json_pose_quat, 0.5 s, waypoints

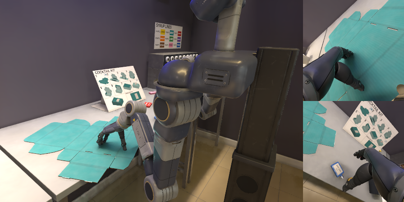R 416 -332 1048, 0 0 -100, 100 0 0, 96, tips 15 -12 123, 21 106 124, 4 106 125, -13 107 122, -28 104 102. L 437 94 895, 3 1 -100, -99 -16 -3, 96, tips 14 13 123, 21 -106 124, 4 -107 125, -13 -107 122, -28 -104 102. Base. Camera -129 650 1368, 52 -79 -31, -83 -56 4
{"right": {"position": [0.416, -0.332, 1.048], "rotation": [0.002, -0.707, -0.707, 0.000], "gripper": 0.096, "thumb": [0.015, -0.012, 0.123], "index": [0.021, 0.106, 0.124], "middle": [0.004, 0.106, 0.125], "ring": [-0.013, 0.107, 0.122], "little": [-0.028, 0.104, 0.102]}, "left": {"position": [0.437, 0.094, 0.895], "rotation": [0.012, -0.762, 0.648, -0.009], "gripper": 0.096, "thumb": [0.014, 0.013, 0.123], "index": [0.021, -0.106, 0.124], "middle": [0.004, -0.107, 0.125], "ring": [-0.013, -0.107, 0.122], "little": [-0.028, -0.104, 0.102]}, "base": [0.000, 0.000, 0.000]}

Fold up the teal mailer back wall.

{"right": {"rotation": [0.001, -0.707, -0.707, 0.000]}, "left": {"position": [0.408, 0.097, 0.890], "rotation": [0.008, -0.721, 0.693, -0.008], "thumb": [0.013, 0.013, 0.123], "middle": [0.004, -0.102, 0.126]}, "base": [-0.001, 0.000, 0.000]}
